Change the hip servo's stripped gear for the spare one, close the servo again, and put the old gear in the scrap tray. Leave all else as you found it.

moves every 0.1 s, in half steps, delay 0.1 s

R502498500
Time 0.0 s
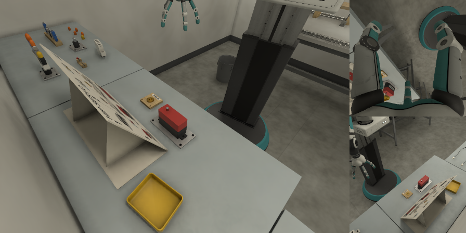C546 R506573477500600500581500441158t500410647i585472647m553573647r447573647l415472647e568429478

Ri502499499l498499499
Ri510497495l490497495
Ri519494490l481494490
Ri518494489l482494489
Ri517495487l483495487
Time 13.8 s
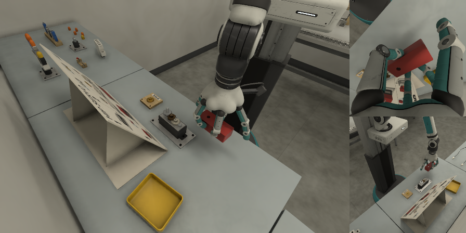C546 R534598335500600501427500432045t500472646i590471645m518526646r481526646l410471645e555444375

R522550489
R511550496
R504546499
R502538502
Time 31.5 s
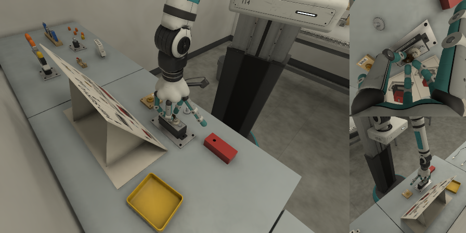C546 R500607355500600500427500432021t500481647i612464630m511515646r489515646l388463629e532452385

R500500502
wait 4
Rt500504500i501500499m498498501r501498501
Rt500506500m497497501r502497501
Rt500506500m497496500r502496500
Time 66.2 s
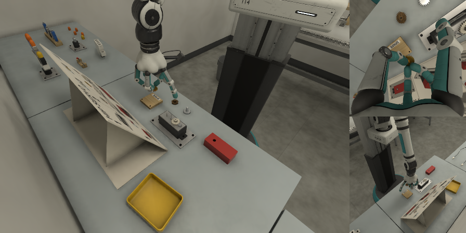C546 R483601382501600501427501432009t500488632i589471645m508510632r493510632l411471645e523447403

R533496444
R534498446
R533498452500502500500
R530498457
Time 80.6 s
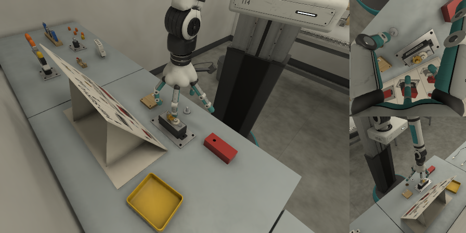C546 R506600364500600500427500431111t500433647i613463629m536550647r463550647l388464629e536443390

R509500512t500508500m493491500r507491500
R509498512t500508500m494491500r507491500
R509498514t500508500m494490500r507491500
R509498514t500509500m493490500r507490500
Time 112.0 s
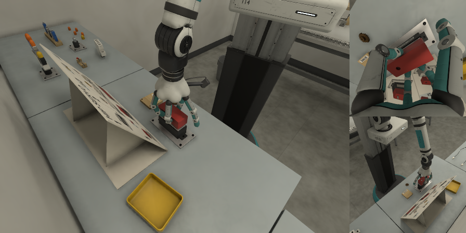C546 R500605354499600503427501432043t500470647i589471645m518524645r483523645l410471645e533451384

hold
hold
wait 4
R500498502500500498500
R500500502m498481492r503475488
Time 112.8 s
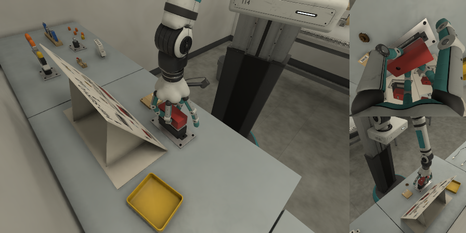C546 R500606354499600503427501432043t500470647i589471645m518524645r483523645l410471645e533451384

hold
R500502502
R500502502
R500502502
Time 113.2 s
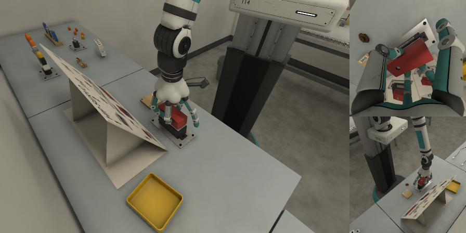C546 R500606354500600503427502432043t500470647i589471645m518524645r482523645l410471645e533452384

R500504502
R500504502
R500502502
R500502502
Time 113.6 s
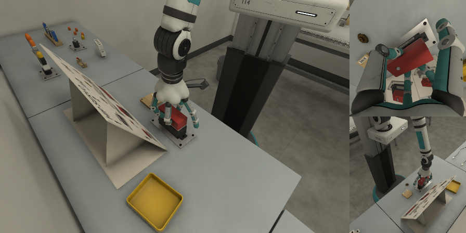C546 R500607354500600503427502432043t500470647i589471645m518524645r482523645l410471645e532453383

hold
R500500502
R500500502
R500500502m499481493r503476489
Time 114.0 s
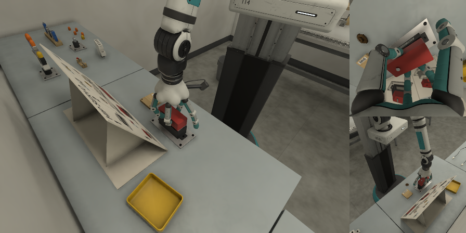C546 R500608354500600503427502432043t500470647i589471645m518524645r482523645l410471645e532453383

R500500502
hold
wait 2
R500498502500498500500
hold
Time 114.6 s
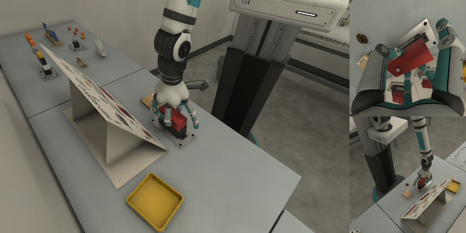C546 R500608354500600503427502432043t500470647i589471645m518524645r482523645l410471645e532454383

R500500502500498498500
hold
R500500502
R502500502
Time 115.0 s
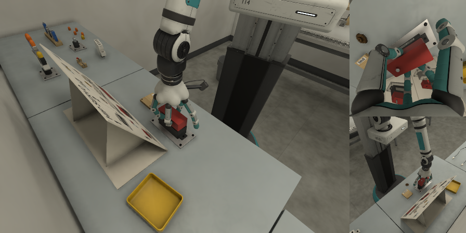C546 R500608354500600503428502431043t500470647i589471645m518524645r482523645l410471645e532454383

R502502500
hold
R500500502
R501502504
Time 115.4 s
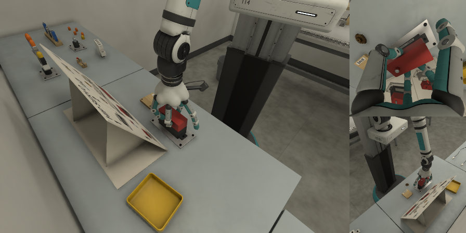C546 R500609354500600503428502431043t500470647i589471645m518523645r482523645l410471645e532454383

Rt500528485m500481493r502476489
R500502502
hold
R500502502
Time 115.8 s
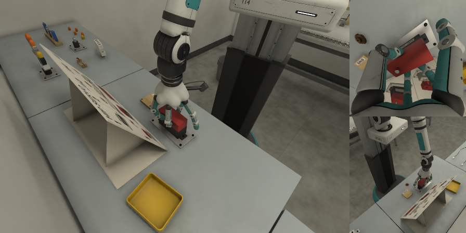C546 R500609354500600503428502431043t500470647i589471645m518523645r482523645l410471645e531455383

hold
R500502502
hold
hold
hold
R501504504
hold
R501506504
hold
hold
R501508504
R500508502m501481493r502477490
R500510502
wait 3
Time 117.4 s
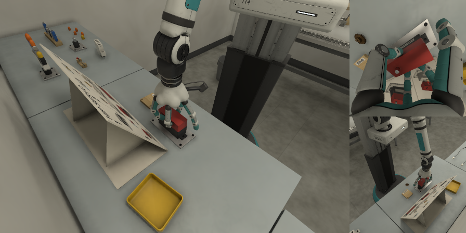C546 R500610354501600503428503431043t500469647i589471645m518523645r482522645l410471645e531455382

R500508502
R500506502
R500504502
R500502502
R500500502
hold
R500498502
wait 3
R500496502
hold
hold
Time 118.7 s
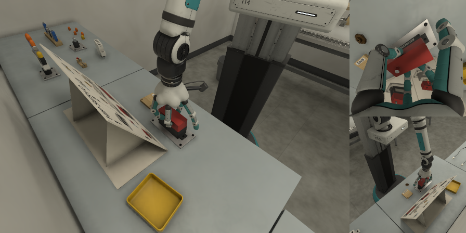C546 R500609354501600503428503431043t500469647i589471645m518523645r482523645l410471645e531455383

hold
Rt500529484m502482493r501477490
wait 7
Rt500515493m498492497r503490496
Rt500501500m500499500r500499500
Rt500499500m501500500r499500500
Rm501500500r499500500
Rt500500499m501500499r499500499
Rt500500499m502501499r499500499
Rt500496499i502499499m504504500r496504500l498500499
Rt500492500i512496494m506508501r494508501l488496493
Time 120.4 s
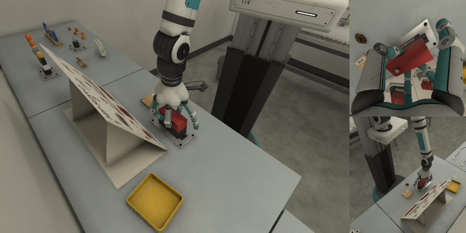C546 R500609354500600503428502431049t500466647i589471645m519526645r481525645l410471645e532455383

Rt500494500i513496492m504506501l487496492
Ri513496492m502503501r498504501l487496492
Ri512496491l488496491
Ri510497492m500501500l491497492
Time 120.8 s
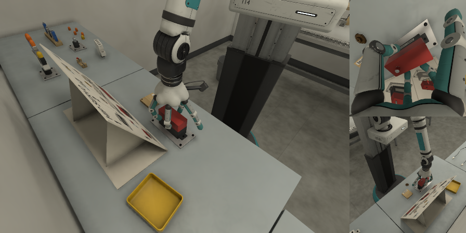C546 R500609354500600503428502431064t500460647i604466637m524532646r476532647l395466636e532455383

Ri506498494
hold
Ri502499498
hold
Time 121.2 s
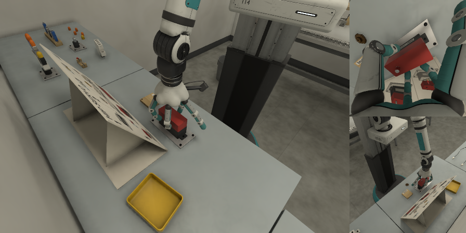C546 R500609354500600503428502431064t500460647i612464630m524532646r476532647l392465634e532455383

hold
R500490502l496499497
R503484504
R503478504
R500472502l497499497
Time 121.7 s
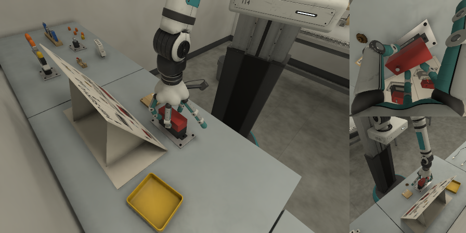C546 R500608354501600503428502431064t500460647i613463629m524532646r476532647l390464632e532453383

R500468502498500500500
R503464505
R504464509498502500500
R504466511498502500500
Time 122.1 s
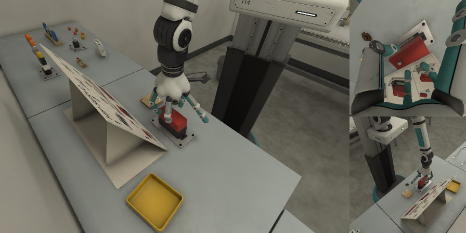C546 R500601355500600502428502431064t500460647i613463629m524532646r476532647l387464629e535448386

R504474518498502500500
R504480522
R504486520
R503490516
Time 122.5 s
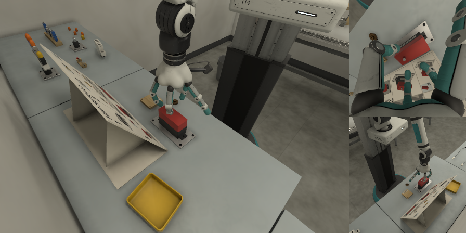C546 R501595358500600501427500432064t500460647i613463629m524532646r476532647l387463629e537443390

R502492508498500500500
R501496504
hold
hold
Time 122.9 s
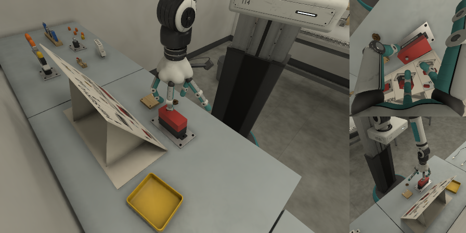C546 R502594359500600500427500432064t500460647i613463629m524532646r476532647l387463629e538441391

hold
Rt500498501m501502501r499502501
Rt500486504m508512504r492512504
Rt500470504m519526504r482526504
Rt500462500m524533500r478531500
Rt500468497m520528496r479528496
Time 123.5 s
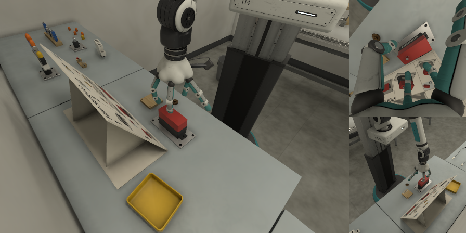C546 R502594359500600500427500432095t500444651i613463629m533545651r468544651l387463629e538441391

Rt500479495
Rt500490497
hold
Rt500499500
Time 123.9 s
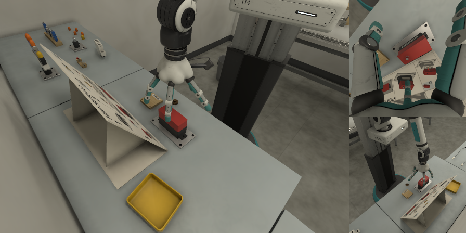C546 R502594359500600500427500432158t500410647i613463629m552572647r448571647l387463629e538441391

Rt500501500
R501498506500502500500t500508500m498497500r502498499
R501500514500504500500t500511500m496495500r504495500
R502500518500506500500t500511500m495493500r505493500
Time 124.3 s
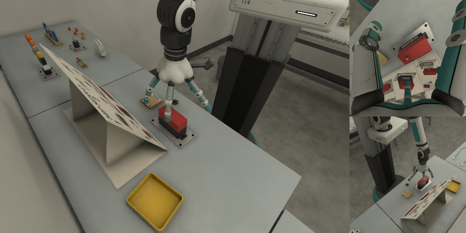C546 R502594360500600500427500432158t500412647i613463629m552572647r448571647l387463629e538441392

R502498520500506500500t500509500m494492500r506492500
R501498522500506500500t500507500m494492500r506492500
R501498524500508500500t500505500m494491500r506492500
R501498522500508500500t500504500m494491500r506492500
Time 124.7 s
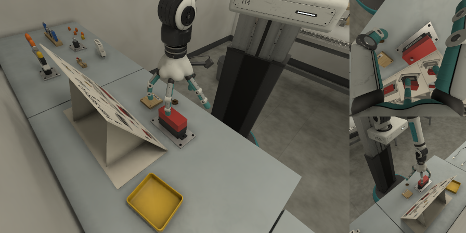C546 R502594364500600500424500435135t500426647i613463629m544562647r455561647l387463629e537440393

R500500520500506500500t500505500m494491500r506492500
R503500522500506500500t500506500m494491500r506492500
R503498522500508500500t500507500m494491500r506492500
R501498522500508500500t500508500m493491500r506491500
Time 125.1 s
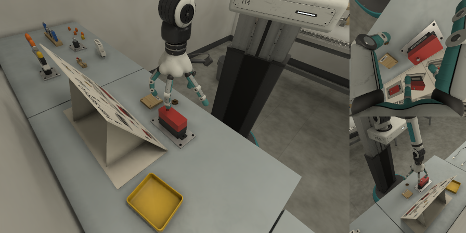C546 R502594368500600500420500440113t500432647i613463629m537551647r463552647l387463629e537439395

R500500520500506500500t500508500m493491500r507491500
R501502522500506500500t500508500m493491500r507491500
R501500522500508500500t500507500m493491496r507491498
R503498522500508500500t500508500m493491492r507491494
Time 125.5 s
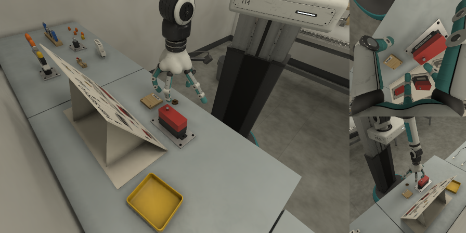C546 R502594373500600500417500444089t500442647i613463629m529540647r470541647l387463629e536439397

R503498522500506500500t500510500m493491489r507491490
R503500522500506500500t500511498m494492490r506491488
R503502522500508500500t500511494m494492494r506492492
R500502520500508500500t500511490m494492497r506492496
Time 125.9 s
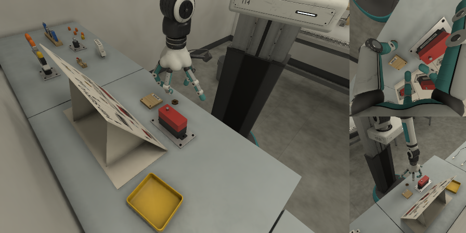C546 R502594377500600500414500449061t500454646i613463629m520528636r480529637l387463629e535438400

R500500520500506500500t500510488m494492498r506491498
R503500522500506500500t500510492m497495499r503495499
R504504522500508500500t500509496m498496500r503495500
R504506522500508500500t500508499r502497500
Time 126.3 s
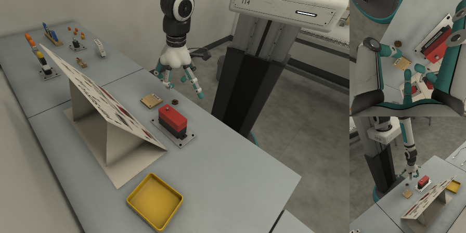C546 R503595382500600500412500453036t500468634i613463629m513519633r486519633l387463629e534438402

R502506520500506500500t500506500
R502506520500506500500t500505500m499499500
R504508518500508500500t500502499m499499499r501499499
R504510518500508500500t500503498i498501502m498497498r502497498l503501502
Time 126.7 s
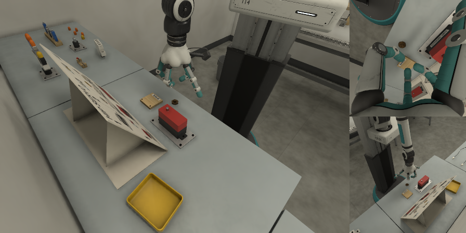C546 R503597386500600500409500458027t500477633i613463629m512517633r488517633l387463629e533438403

R501512516500506500500t500501500i501500500m500500499r500501500l500499500
R501514514500506500500t500501501m500501501r499501501l499500499
R502516512500508500500m501501501r499501501
R502516510500508500500
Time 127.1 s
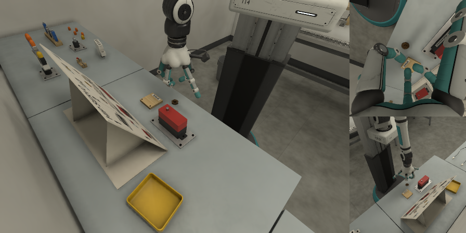C546 R503600389500600500407500463024t500479632i613463629m512516632r488516632l387463629e530440404

R500518508500506502500
R502518508500506502500
R501518506500508500500
R501518504500508500500
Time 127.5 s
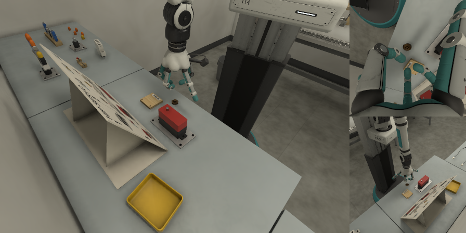C546 R504604390500600500405500469024t500480633i612464630m512516633r488516632l387464629e528443403

R503518504500506500500
R502518502500506500500
R501520504500506500500
R501518504498506500500
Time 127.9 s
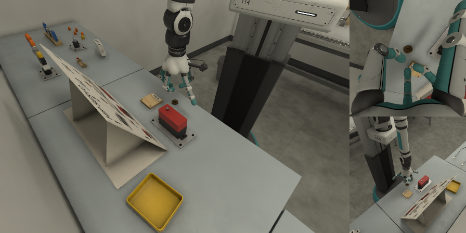C546 R504608391500600501403500474024t500480633i612464630m512516633r488516632l387464629e525447402

R501518504498508500500
R500518502500508500500
R500518500500506500500
R502518502500506500500
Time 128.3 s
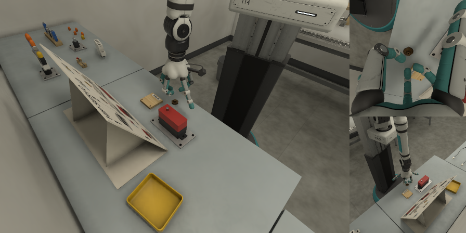C546 R504613391500600500402500479024t500480633i612464630m512516633r488516632l387464629e522450401

R502516502500508500500
R502516502500508500500
R500516502500506502500
R500514502500504502500
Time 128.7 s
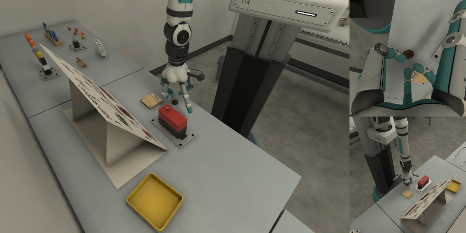C546 R504617391500600500401501485024t500480633i612464630m512516633r488516632l387464629e520454400

R502510502500504500500
R500506500
hold
R500500502
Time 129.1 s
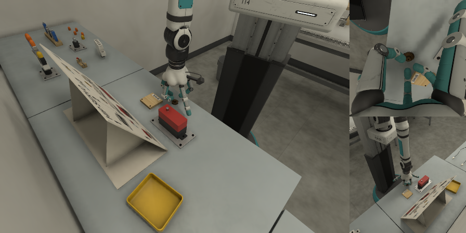C546 R504620391500600500401500488024t500480633i612464630m512516633r488516632l387464629e519457399

hold
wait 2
R500506502
R500514502
R500516500
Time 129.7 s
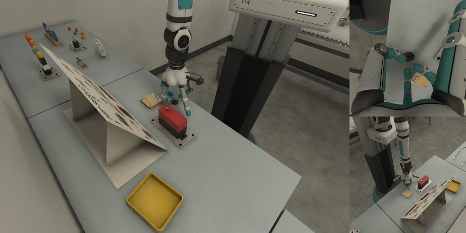C546 R504620391500600500401500487024t500480633i612464630m512516633r488516632l387464629e518457399

R500516500
R502514502
R500510502
R500504500
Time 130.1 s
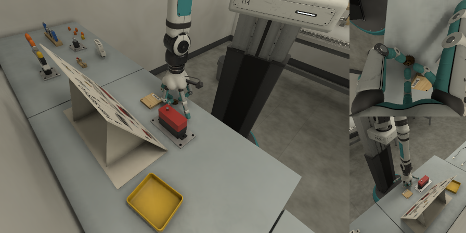C546 R504624391500600501401500487024t500480633i612464630m512516633r488516632l387464629e516461398

R500502502
R500502502
hold
hold
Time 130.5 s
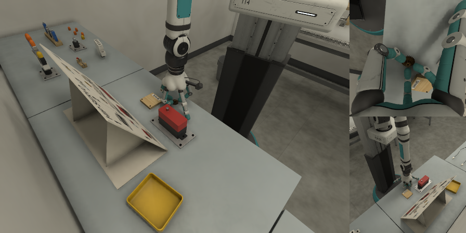C546 R503625391500600500401500487024t500480633i612464630m512516633r488516632l387464629e516462398

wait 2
Rt500504500m498497500r502497500
Rt500505500m497496500r503496500
Rt500505500m497496500r503496500
Rt500505500m497496500r503496500
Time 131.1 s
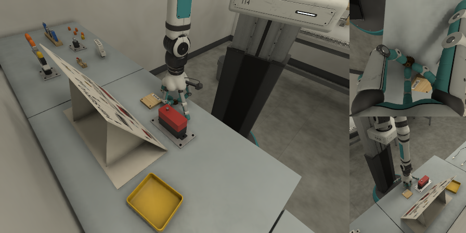C546 R503625391500600500401500487017t500484633i612464630m510513633r490514633l387464629e516462398

Rt500505500m497496500r503496500
Rt500505500m497496500r503496500
Rt500501499m499499499r501499499
Rt500503496i500500499m498498497r502498497l502500502
Rt500505495i497501503m497496496r503497496l505501504
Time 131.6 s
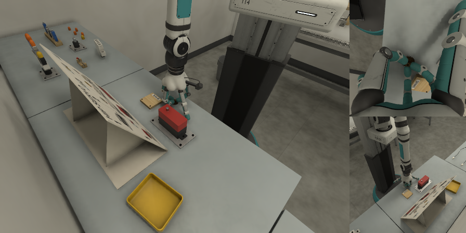C546 R503625391500600500401500487010t500487634i612464630m508511634r492511634l387464629e516462398

Ri494502505m497496496l506502505
Ri493502505l506502505
Ri494502505l506502505
Ri494502504l506502505
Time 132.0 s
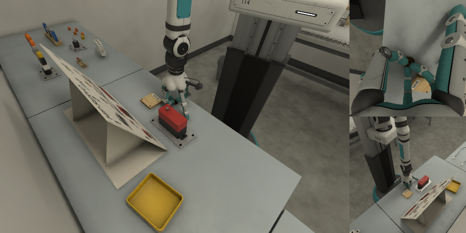C546 R503625391500600500401500487010t500488632i605466636m508510632r493511632l393465634e516462398

Ri494502504l506502504
Rr502496497l506502504
Ri495502503l507502504
Ri494502503l507502504
